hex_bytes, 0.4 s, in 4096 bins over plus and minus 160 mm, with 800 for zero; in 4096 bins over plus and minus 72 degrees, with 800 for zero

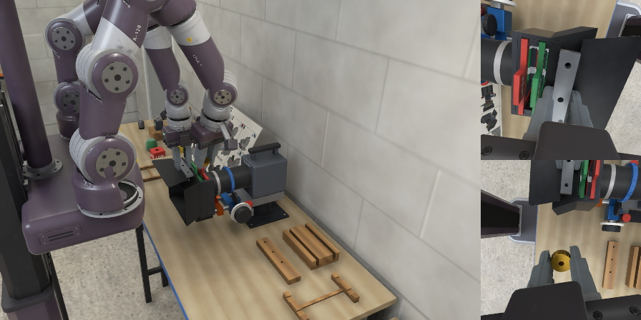R -88 477 902, -23 94 26, 75 0 66, 25. L -169 571 1052, 1 100 0, -90 0 -44, 22. Base. Camera 823, 0 47 88, 100 -1 0

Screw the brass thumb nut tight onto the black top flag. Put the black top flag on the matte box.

800800800800800800D758007FF87580F807800E4A800800800
